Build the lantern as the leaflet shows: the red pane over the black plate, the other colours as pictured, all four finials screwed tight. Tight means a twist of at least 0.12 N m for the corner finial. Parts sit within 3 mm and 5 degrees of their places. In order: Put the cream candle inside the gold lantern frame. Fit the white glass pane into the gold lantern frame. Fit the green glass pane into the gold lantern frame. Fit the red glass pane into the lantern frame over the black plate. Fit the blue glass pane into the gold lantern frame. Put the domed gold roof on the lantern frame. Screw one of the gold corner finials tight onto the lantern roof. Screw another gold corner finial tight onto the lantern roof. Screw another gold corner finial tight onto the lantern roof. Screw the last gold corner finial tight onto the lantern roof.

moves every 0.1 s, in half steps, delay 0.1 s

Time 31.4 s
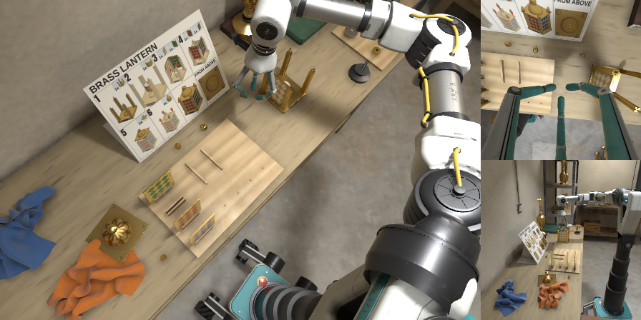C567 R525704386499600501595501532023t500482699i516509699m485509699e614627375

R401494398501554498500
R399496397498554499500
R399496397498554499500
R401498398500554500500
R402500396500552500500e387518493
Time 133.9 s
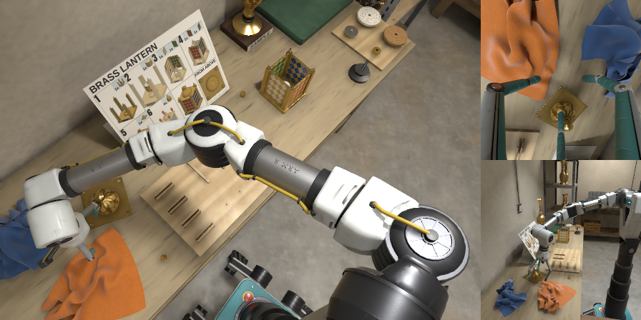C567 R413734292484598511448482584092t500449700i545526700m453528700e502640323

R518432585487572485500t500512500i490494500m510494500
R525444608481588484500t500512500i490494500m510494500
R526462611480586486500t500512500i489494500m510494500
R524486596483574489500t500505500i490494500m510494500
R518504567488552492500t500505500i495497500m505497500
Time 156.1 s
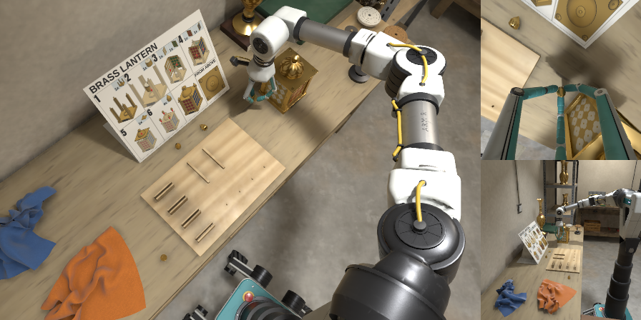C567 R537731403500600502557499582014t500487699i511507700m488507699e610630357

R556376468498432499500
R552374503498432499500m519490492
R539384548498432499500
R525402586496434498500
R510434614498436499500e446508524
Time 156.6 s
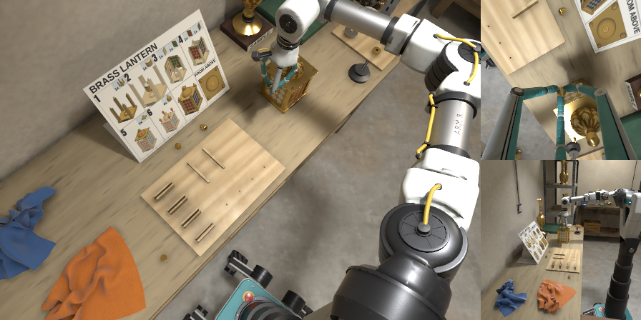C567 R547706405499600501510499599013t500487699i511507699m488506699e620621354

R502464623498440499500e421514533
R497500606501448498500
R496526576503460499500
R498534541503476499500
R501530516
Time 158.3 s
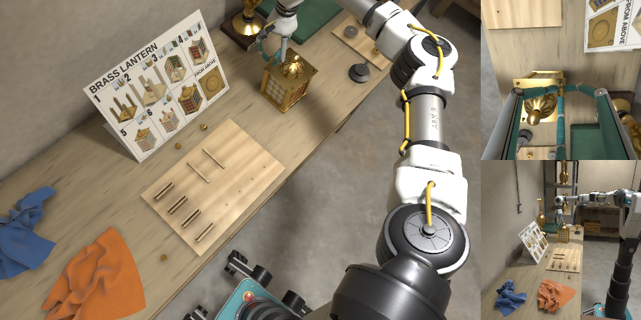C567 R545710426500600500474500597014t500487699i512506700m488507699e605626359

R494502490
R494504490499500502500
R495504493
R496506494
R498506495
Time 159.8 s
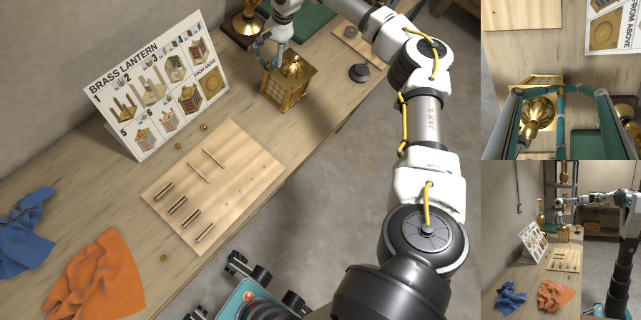C567 R544715425499600500475500597014t500487699i511507699m487507699e605627359

R499496497t500513495i480489491m521490491
hold
Rm520490492
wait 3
R502496496500506500500t500510497i485492494m517493494
R501496498500544500500t500508498i487493495m515495495
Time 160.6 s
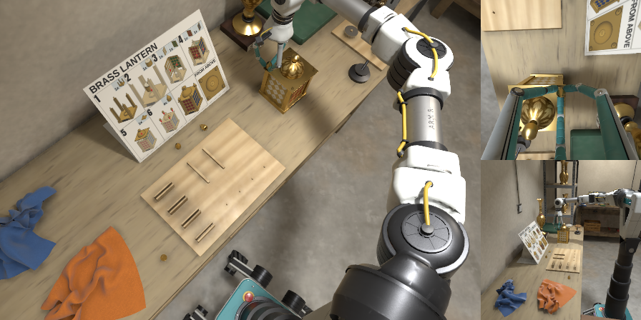C567 R544715425499600500475500597013t500487699i511506699m487507699e605627359

R501496498500590500500
R498498499498626499500i486494495m514494495
R500496500498642499500i485497495m513492495
R500496500500646500500t500509497i483496494m514490494
R501496498501648498500t500511496i481496493m516489493
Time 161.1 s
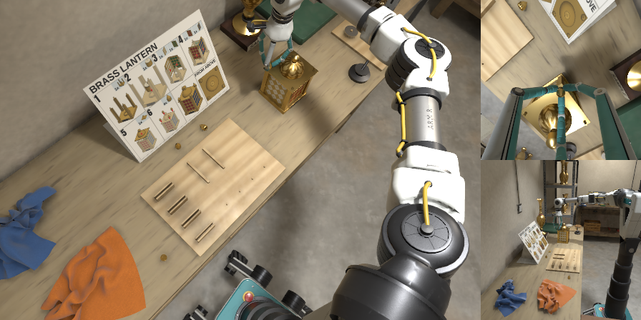C567 R544715425499600499554501584014t500487699i511505699m488508699e604628359

R503496499501648498500t500512496i480495493m518489492
R504496497500648500500
R504496497500648500500
R504496497500648500500
R504496497500648500500
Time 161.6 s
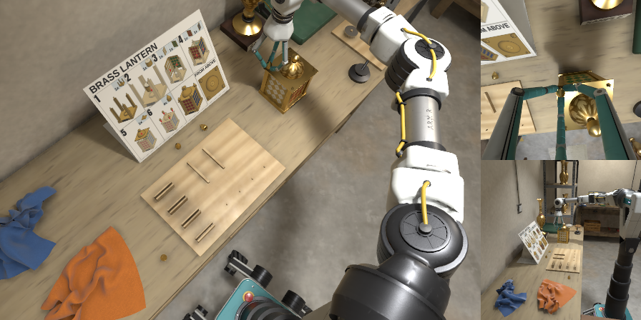C567 R544715426499600500600501491013t500487699i511505699m488507699e604628359

R504496496500648500500
R504494496500648500500e496496503
R503494495498648499500
R503494495498648499500i481496493m518488492
R501494494500648500500
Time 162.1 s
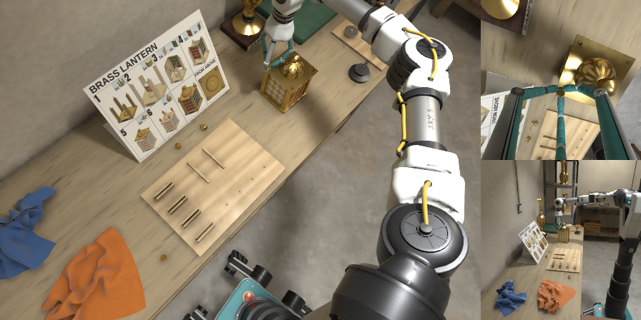C567 R545715425499600499539500408013t500487699i510506699m487507699e605627359

R501494494501648498500
R501494494501648498500
R501494494498650499500
R499494493500650500500
R498494495500648500500
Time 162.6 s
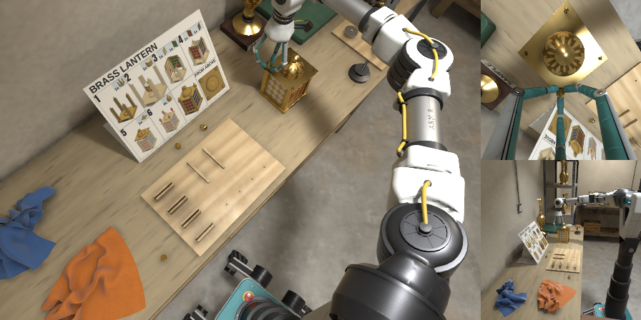C567 R545715425500600500437500423013t500488699i509507699m486507699e605628359

R498494495500648500500
R498494495500648500500
R497494496500648500500
R497494496500648500500
R499494497500644500500t500509497i485495495m516491494
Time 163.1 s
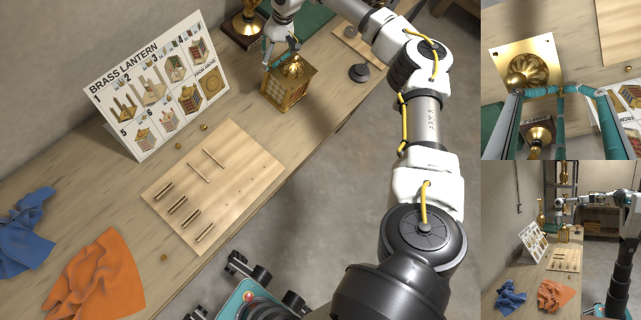C567 R544715425500600500402500520013t500488699i510507699m487507699e605628359

R500496496500500500500t500503499i494498498m506497498
Rt500499500i500501500m499500500
Rt500499500i501501500m499500500
Rt500499500i502501500m499501500
Rt500498500m499502500
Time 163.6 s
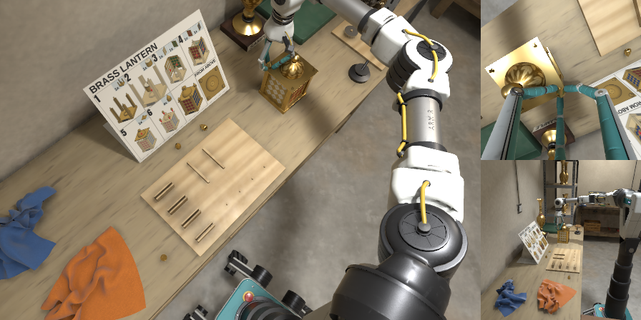C567 R544714425500600500402500520018t500485699i511508700m484507700e605629359

Rt500495500i505502500m496503500
Rt500495500i505502500m497503500
Rt500498500i503501500m499501500
Rt500497500i504501500m499501500
Ri503501500m500501500
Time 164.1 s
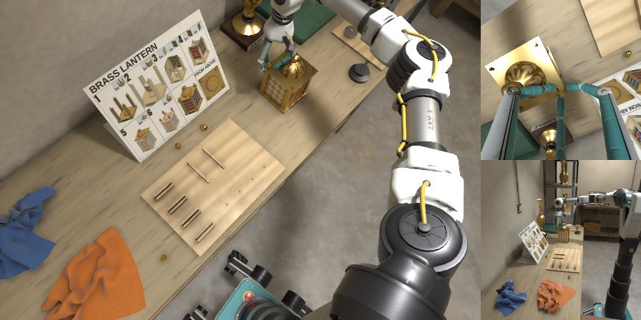C567 R544715425500600500402500520028t500480699i517510700m481510700e605629359

hold
hold
R502494496
R502490496
hold
hold
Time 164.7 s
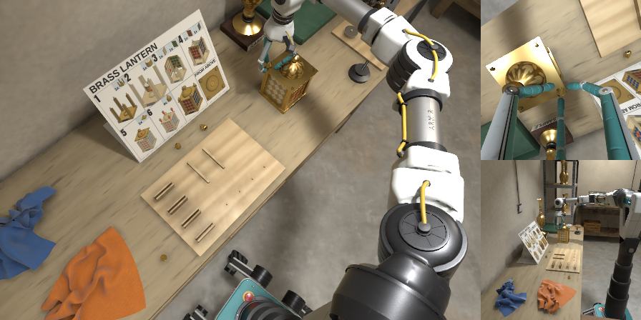C567 R544714425500600500402500520031t500478699i519511700m481511700e605628359

hold
R499496497
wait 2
Rt500502500i497498499m503498499
R499498497501492498500t500507498i491495497m509494497
R499498497501450498500t500502499i496498499m503498499
R499498497500404500500t500498501i502502501m497501501
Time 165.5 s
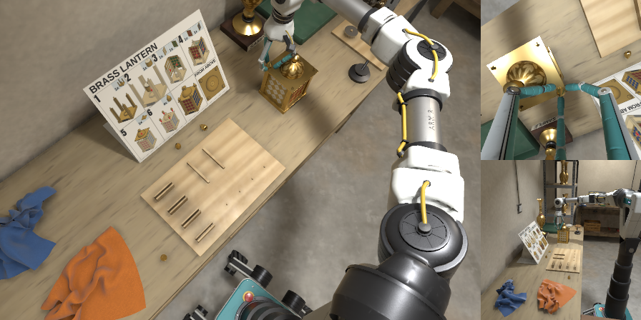C567 R544714425500600500401500512020t500483698i513507698m485508698e605628359

R500498496500368500500i505503502m496503502
R502498496500354500500t500499501
R502498496500350500500m500501500
R502498496500350500500
R500498496500350500500
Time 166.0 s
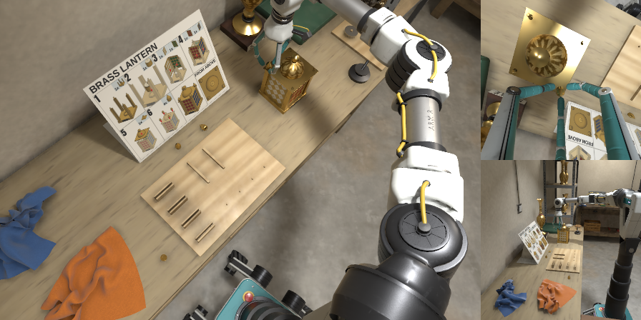C567 R544714425500600500438500422028t500480700i518510700m482511700e605629359

R500496496500348500500
R500496496500348500500
R500496496500348500500
R502498496500350500500
R502498496500350500500
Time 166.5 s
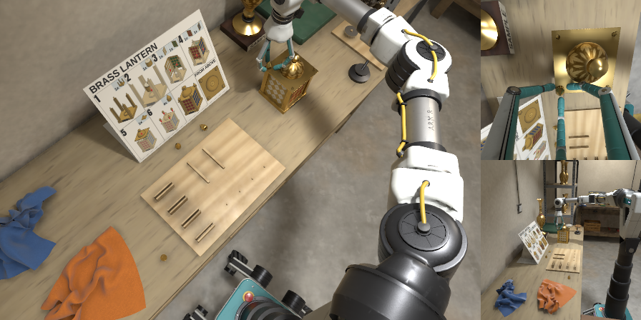C567 R544714425500600500542500409028t500480700i518510700m482511700e605629359

R501498498500350500500e496498500
R499498497500348500500
R499496497500348500500
R500496496500348500500
R500496496500350500500
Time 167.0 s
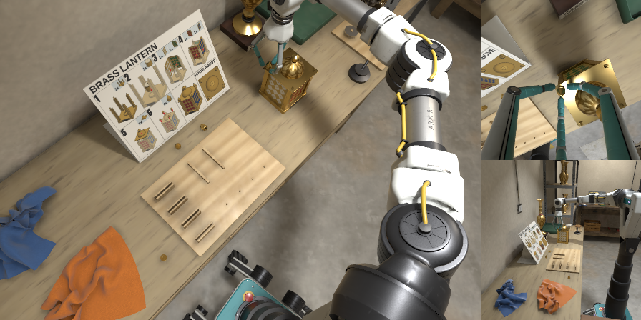C567 R544714425500600500600500497028t500480700i518510700m482511700e605628359

R502498496500350500500
R502498496500350500500
R502498496500348500500
R500496496500348500500
R500496496500348500500
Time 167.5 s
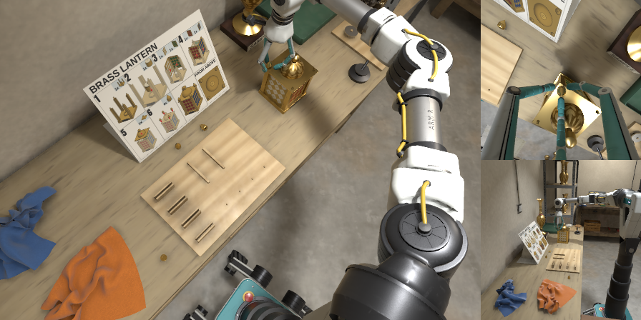C567 R544715425500600500548500588028t500480700i518510700m483511699e605628359

R500496496500350500500
R499498497500356500500t500503500i498498500m502498500
R499498497500394500500t500505500i496497500m504497500
R499498497500440500500t500505500i496497500m504497500
R502496496501476498500t500505500i495498500m504497500
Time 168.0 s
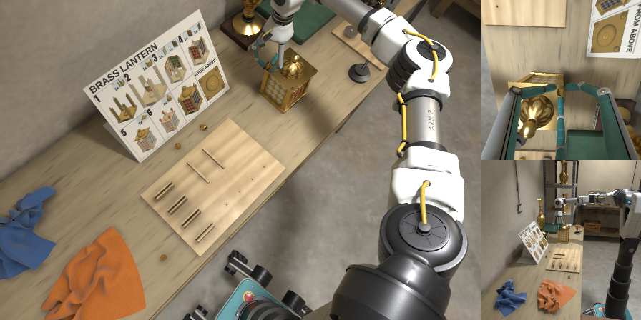C567 R544715425500600500461500592019t500484700i514508700m486508700e605629359

R502496496t500505500i495498500m504498500
Rt500501500i499500500m501500500
Rt500509496i488493495m512493495
Rt500519492i476486488m524486489
Rt500526489i467481483m533481483
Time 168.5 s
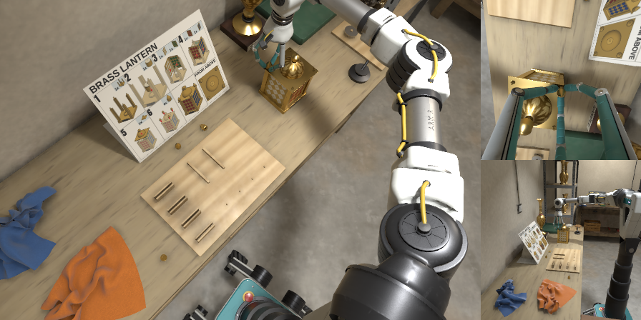C567 R544715425500600501458500591013t500488699i512506699m488507699e605629359

R500496496500528500500t500521491i472484486m528484486
R502494496500574500500t500518493i475487489m525486489e492496503
R502494496499618502500t500516494i477489490m522486490
R501494498501642503500t500514495i477492491m519485491
R502494496502650501500t500513495i478493491m518485491
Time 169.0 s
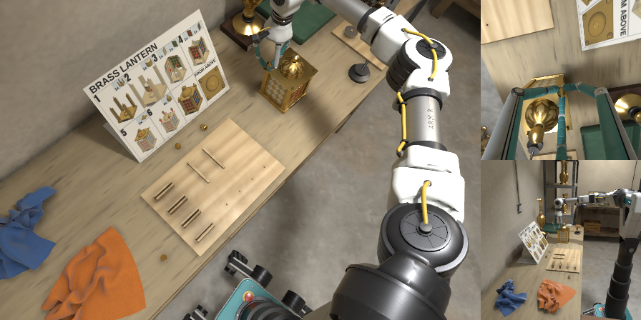C567 R544715425500600500512500599013t500489698i513504699m489508699e605628359

R502494496500652500500t500513496i478494492m517486492
R502494496500652500500t500513496i479494492m516486492
R502494496500654500500t500512496i479495492
R503494495500654500500m516487493
R503494495500654500500
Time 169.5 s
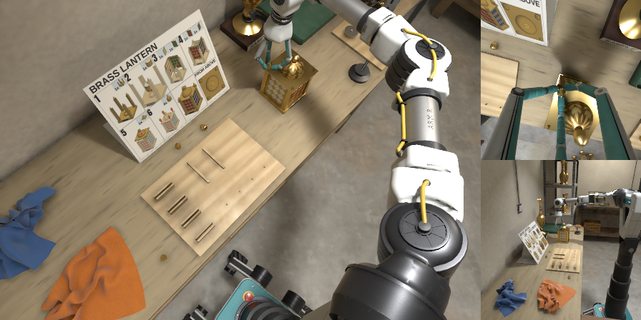C567 R544715425500600500594500533013t500488699i512505699m489507699e605628359

R503494495500652500500i479496493m515487493
R504494493501652498500
R504494493501652498500
R502494492500652500500
R502494492500652500500i481496493m516490493
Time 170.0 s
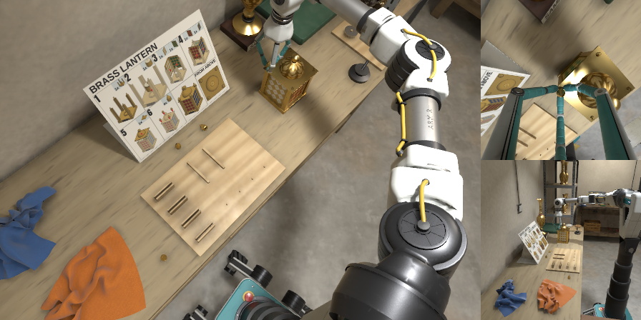C567 R544715425500600500571500430013t500487699i511506699m487506699e605629359

R500494491500652500500e496500500
R500494491500652500500e491496505
R499494493500652500500e492496503
R499494493500652500500
R499494493500652500500
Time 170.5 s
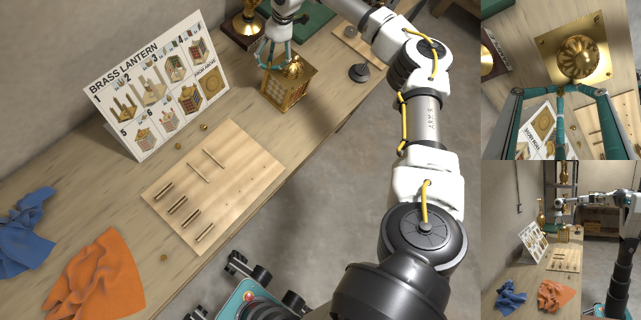C567 R545715425500600500468500405013t500487699i510506699m487506699e605628359

R497494492500652500500
R499494493502652501500i483494494m518491493
R498494495502652501500
R498494495502652501500
R498494495500654500500
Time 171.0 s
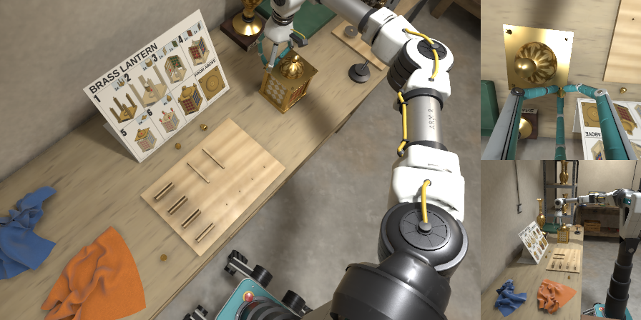C567 R545715425500600501401501486013t500488699i511507699m487506699e605628359

R497494496499654502500
R499494497499628502500t500506498i491497497m509495497
R500494496502584501500t500499500i499500500m500500501
Ri501501500m499500500
R502496496500490500500t500499500i501501500m499500500
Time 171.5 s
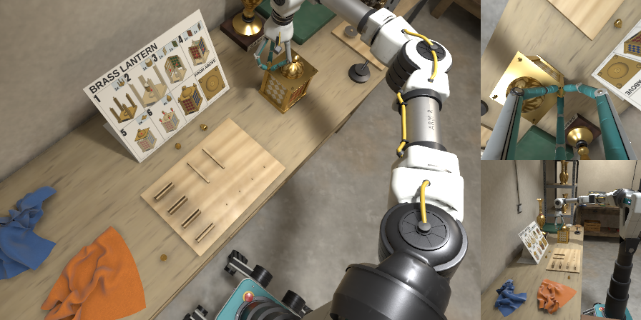C567 R544715425500600501422500562017t500486699i512507700m485508700e605629359

R502498496t500498500i501501500m499500499
Rt500497500i502502500m498501500
Rt500495500i505503500m497503500
hold
Rm499501500
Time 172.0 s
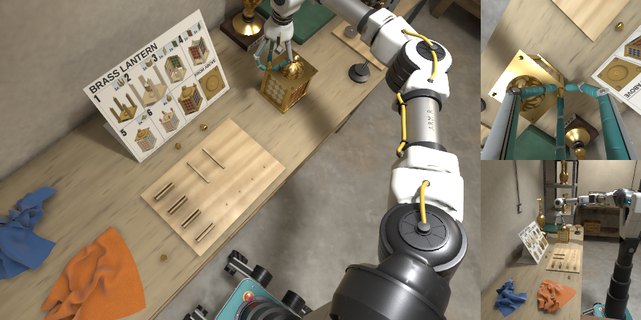C567 R544715425500600500417500555027t500481699i517510700m482510700e605629359

Rt500497501i502501500m499501500
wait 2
R499492497t500499500i501500500
R499488497
hold
R502490496
